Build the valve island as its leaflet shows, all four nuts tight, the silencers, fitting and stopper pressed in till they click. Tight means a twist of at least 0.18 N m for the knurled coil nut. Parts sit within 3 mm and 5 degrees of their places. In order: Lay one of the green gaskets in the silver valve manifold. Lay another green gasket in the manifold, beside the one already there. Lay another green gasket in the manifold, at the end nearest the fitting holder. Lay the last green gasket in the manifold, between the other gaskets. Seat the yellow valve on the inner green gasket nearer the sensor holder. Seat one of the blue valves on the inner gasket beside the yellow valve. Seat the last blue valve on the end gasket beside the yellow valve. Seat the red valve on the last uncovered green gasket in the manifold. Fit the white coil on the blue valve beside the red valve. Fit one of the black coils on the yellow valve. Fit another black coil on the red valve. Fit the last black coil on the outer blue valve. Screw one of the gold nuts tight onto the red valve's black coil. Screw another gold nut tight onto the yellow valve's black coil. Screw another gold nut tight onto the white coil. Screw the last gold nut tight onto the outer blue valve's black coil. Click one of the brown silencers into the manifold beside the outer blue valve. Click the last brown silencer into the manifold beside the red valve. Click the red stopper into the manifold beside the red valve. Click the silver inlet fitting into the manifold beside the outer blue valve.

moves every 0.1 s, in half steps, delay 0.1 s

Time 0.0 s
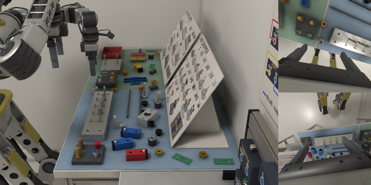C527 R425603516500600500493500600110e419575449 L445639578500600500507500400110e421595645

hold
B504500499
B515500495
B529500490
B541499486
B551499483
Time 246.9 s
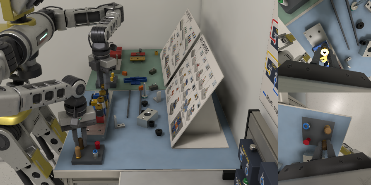C527 R445663475500600500406500465015e396593424 L458647551500600500565500424024e467590623

L502498500500618500500
L502498500500616500500
L502498500500616498500
L502498500500618498500
L502498500500618500500e500494500
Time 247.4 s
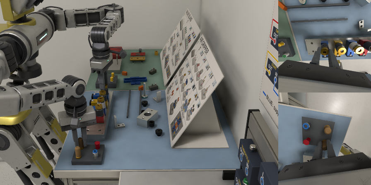C527 R445663475500600500406500465015e396593424 L458647551500600500460500408024e467592622

L502498500500616500500
L502498500500614500500
L502498500500606500500
L502498500500570500500
L502498500500532500515
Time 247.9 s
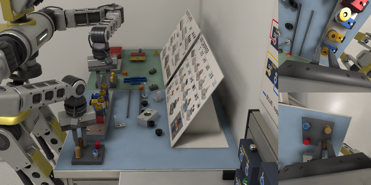C527 R445663475500600500406500465015e396593424 L458647551500600500401500488024e467591622

L502498500500510500511
L500498500
hold
L498500500500494500500
L498500500500468500500
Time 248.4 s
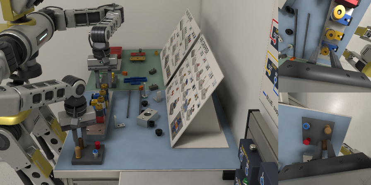C527 R445663475500600500406500465015e396593424 L458647551500600500400500495035e467591622

L500500500500438500500
L500500500500412500500
L500502500500392500500
L500502500500384500500e500492498
L500500500500384500500
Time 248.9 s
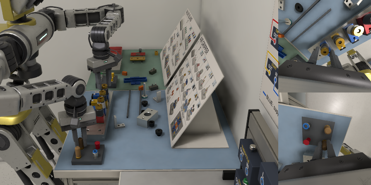C527 R445663475500600500406500465015e396593424 L458647551500600500431500427035e467592622

L500498500500384500500
L500500500500382500500
L500500500500382500500
L500500498500384500500
L500500500500384500500
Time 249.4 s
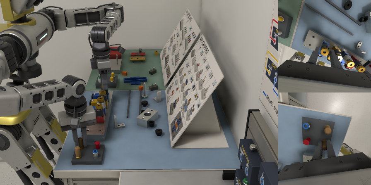C527 R445663475500600500406500465015e396593424 L458647551500600500535500407035e467591622

L500500500500382498500
L500500500500382498500
L500500500500384500500
L500500500500384500500
L500500500500384500500e500494500
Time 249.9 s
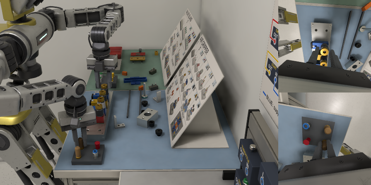C527 R445663475500600500406500465015e396593424 L458647551500600500600500491035e467591622

L500500500500384500500
L500500500500382500500
L500502500500382500500
L500500500500384500500
L500500500500384500500e500494498
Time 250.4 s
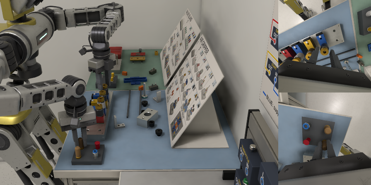C527 R445663475500600500406500465015e396592424 L458647551500600500551500586035e467590622

L500500500500384500500
L500500500500386500500
L500500500500394500500
L500500500502430500500
L500500500502470500477
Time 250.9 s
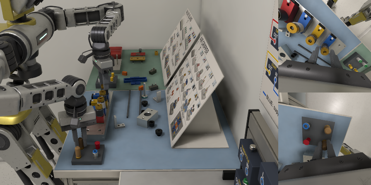C527 R445663475500600500406500465015e396592424 L458647551500600500452500588035e467589623

L500500500500492500500
hold
hold
L500500500500500500500
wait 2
R500488500 L500500500500530500500
R500472500 L500500500500566500500
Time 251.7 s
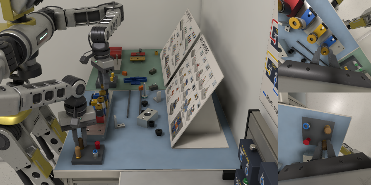C527 R445663475500600500406500465015e396592424 L458647551500600500449500586024e467589622

R500444500 L500500500500592500500
R500420500 L500500500500608500500
R500412500 L500500500500614500500e498496502
R501416504500498500500 L500500500500616500500
R509434514500490502500 L500500500500618500500
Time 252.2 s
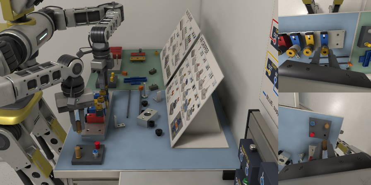C527 R445644475501600500406501465015e394590423 L458647551500600500540500591024e467590622

R518456533500478502500e548470512 L500500500500618500500
R522478563500464500500 L500500500500616502500
R521492586500454500500 L500500500500616500500
R508500590500450500500 L500500500500618500500
R492500584500450500500 L500500500500618500500
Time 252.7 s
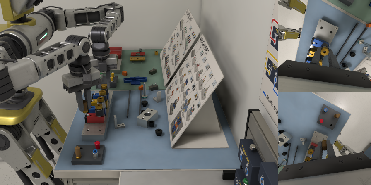C527 R449635490500600500422499438015e409582428 L458647551500600500600500503024e467590622

R486500558502460500500 L500500500500616500500
R488500531502476500500 L500500500500616500500
R495500513502488500500 L502500500500618500500e500496498
R499500504 L502500500500618500500
L502500500500616500500
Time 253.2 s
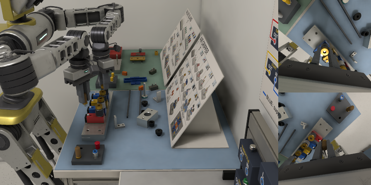C527 R447635502500600500441500419015e421579434 L458647551500600500546500411024e467591622

L502500500500616500500
L502500500500616500500
L502500500500616500500
L502500500500618500500
L502498500500618500500
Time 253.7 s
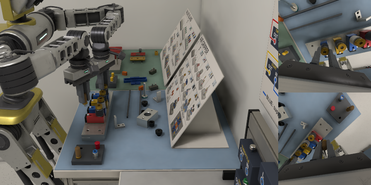C527 R447635502500600500441500420015e421579434 L458647551500600500440500420024e467591622

L502498500500614500500
L502498500500604500500e500494500
L502498500500568500500
L502498500500530500514
L502498500500510500511
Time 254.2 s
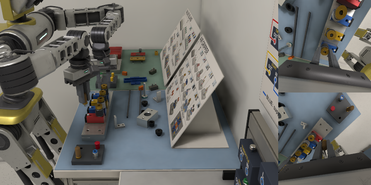C527 R447635501500600500441500420015e421579434 L458647551500600500400500493027e467591622

hold
hold
L498500500500494500500
L498500500500468500500
L500500500500438500500
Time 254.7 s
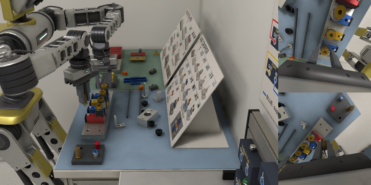C527 R447635501500600500441500420015e421579434 L458647551500600500400500490035e467591622

L500502500500410500500
L500502500500392500500
L500500500500386500500
L500500500500384500500
L500500500500382500500e500492498
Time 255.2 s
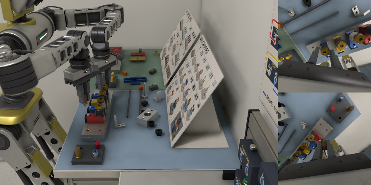C527 R447635501500600500441500420015e421579434 L458647551500600500449500414035e467591622

L500500500500382500500
L500500500500384500500
L500500500500384500500
L500500500500382500500
L500500498500382500500
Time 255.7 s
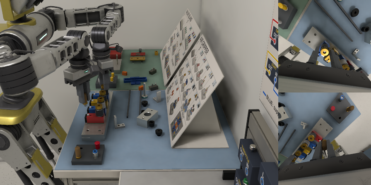C527 R447635501500600500441500420015e421579434 L458647551500600500556500417035e467591622

L500500500500384500500
L500500500500384498500
L500500500500384498500
L500500500500384500500e500490498
L500500500500382500500
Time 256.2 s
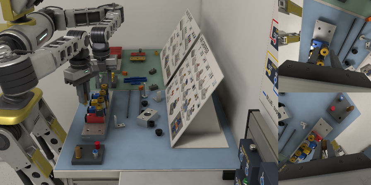C527 R447635502500600500441500420015e421579434 L458647551500600500599500514035e467591622

L500500500500382500500
L500502500500384500500
L500500500500384500500
L500500500500382500500
L500500500500384500500
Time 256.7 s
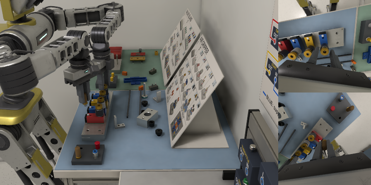C527 R447635501500600500441500420015e421579434 L458647551500600500530500595035e467590622

L500500500500386500500
L500500500500394500500
L500500500500432500500
L500500500500470500477
hold
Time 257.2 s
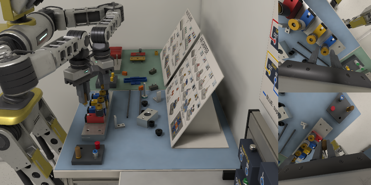C527 R447635501500600500441500420015e421579434 L458647551500600500448500585035e467590622

hold
L500500500500500500500
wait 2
L500500500500532500500
L500500500500566500500
L500500500500590500500e500492498
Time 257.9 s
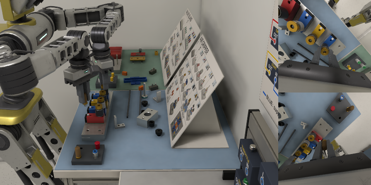C527 R447635501500600500441500420015e421579434 L458647551500600500461500592024e467590622

L500500500500608500500
L500500500500616500500
L500500500500616500500
L500500500500616500500
L500500500500618500500
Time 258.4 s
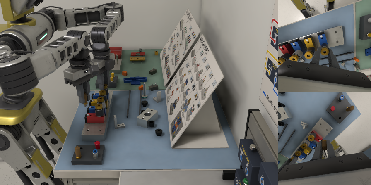C527 R447635501500600500441500420015e421579434 L458647551500600500559500580024e467590622

L500500500500618500500
L500500500500616500500
L500500500500616500500
L500500500500618500500
L500500500500618500500e500494500
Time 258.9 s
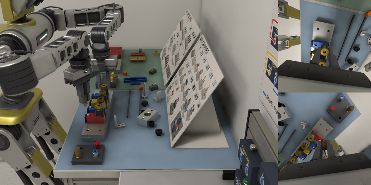C527 R447635501500600500441500420015e421579434 L458647551500600500598500481024e467591622

L500500500500616500500
L502500500500616500500
L502500500500618500500
L502500500500618500500
L502500500500616500500
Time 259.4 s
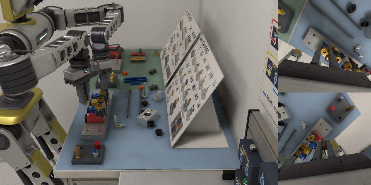C527 R447635502500600500441500420015e421579434 L458647551500600500525500403024e467591622

L502500500500616500500
L502500500500614500500
L502498500500598500500
L502498500500576500500
L500500500500546500500
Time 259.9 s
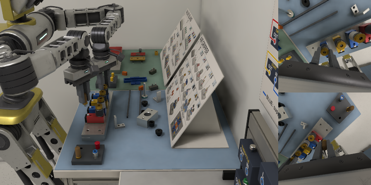C527 R447635501500600500441500420015e421579434 L458647551500600500432500426025e467592622

L500500502500520500500
hold
hold
L500500502500512500500
L500500502500522500500
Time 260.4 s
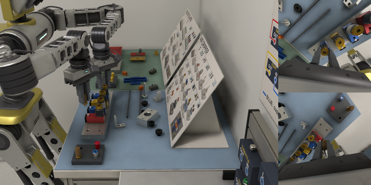C527 R447635501500600500441500420015e421579434 L458647551500600500422500438024e467592622

L500500502502520500500
L500500502502514500500
L500500502500510500500
hold
hold
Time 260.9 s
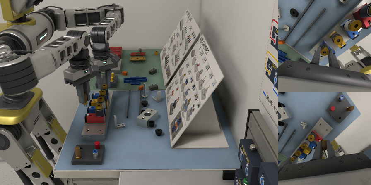C527 R447635501500600500441500420015e421579434 L458647551500600500414500448024e467592622

L500500502500512500500
L500500502500522500500
L500500500500522500500
L500500500500516500500
hold
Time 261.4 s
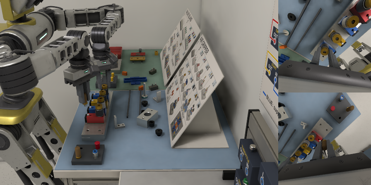C527 R447635501500600500441500420015e421579434 L458647551500600500409500459025e467592623

hold
L500500500500502500514
L500500500500502500512
hold
hold
